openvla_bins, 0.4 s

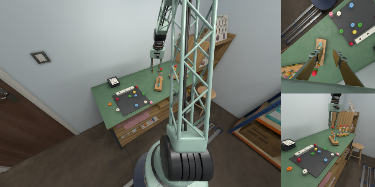R 150 -226 974, 1 69 73, -98 -16 16, 46. Camera 785, 0 -69 -72

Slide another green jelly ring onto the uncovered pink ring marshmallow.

86 181 128 128 128 128 66
